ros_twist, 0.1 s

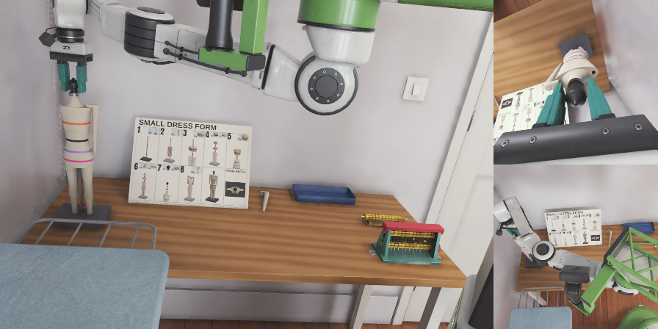R 1019 80 420, 0 0 -100, 87 50 0, 35. Base. Camera 48 711 683, 48 -79 -38, -82 -56 10

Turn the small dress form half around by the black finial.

twist: {linear: {x: 0.006, y: 0.001, z: 0.003}, angular: {x: 0.00, y: 0.00, z: 0.00}}
gripper: {position: 0.000}
cmd_vel: {linear: {x: 0.000, y: 0.000}, angular: {z: 0.00}}
